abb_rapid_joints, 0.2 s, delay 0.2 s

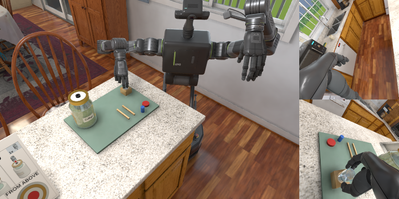R joints 144 102 -104 139 -88 84 -155, 324 -342 83, 0 0 -100, 97 25 0, 39, tips 15 20 124, 24 73 125, 6 74 125, -10 40 66, -21 39 60. L joints 134 27 -72 63 -98 106 -145, 542 188 378, 0 0 -100, -100 0 0, 96, tips 15 12 123, 21 -106 124, 4 -106 125, -13 -107 122, -28 -104 102. Torso joints 207. Base. Camera 1244 -86 832, -73 -9 -68, -12 99 0
T_ROB_R: MoveAbsJ [143.7,102.1,-104.3,138.8,-87.8,83.6,-155.3], vmax, fine, tool0;
T_ROB_R: g_MoveTo 38.7;
T_ROB_R: Set_thumb [15.3,19.9,124.2];
T_ROB_R: Set_index [23.8,73.4,125.4];
T_ROB_R: Set_middle [6.2,73.7,125.1];
T_ROB_R: Set_ring [-9.9,40.0,66.3];
T_ROB_R: Set_little [-21.3,39.0,59.9];
T_ROB_L: MoveAbsJ [134.2,27.3,-72.5,63.5,-98.1,105.5,-144.9], vmax, fine, tool0;
T_ROB_L: g_MoveTo 96.0;
T_ROB_L: Set_thumb [15.1,12.0,123.1];
T_ROB_L: Set_index [21.1,-105.6,124.2];
T_ROB_L: Set_middle [4.0,-106.2,125.3];
T_ROB_L: Set_ring [-12.5,-106.9,121.5];
T_ROB_L: Set_little [-28.1,-104.4,102.2];
Set_torso [207.0];
Set_base [0.0,0.0,0.0];

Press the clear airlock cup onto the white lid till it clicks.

T_ROB_R: MoveAbsJ [143.4,102.1,-104.4,138.9,-88.2,83.4,-154.7], vmax, fine, tool0;
T_ROB_R: g_MoveTo 14.4;
T_ROB_R: Set_thumb [15.4,26.5,124.2];
T_ROB_R: Set_index [23.8,64.5,125.4];
T_ROB_R: Set_middle [6.1,64.7,125.1];
T_ROB_R: Set_ring [-9.9,40.0,66.5];
T_ROB_R: Set_little [-21.0,39.1,60.0];
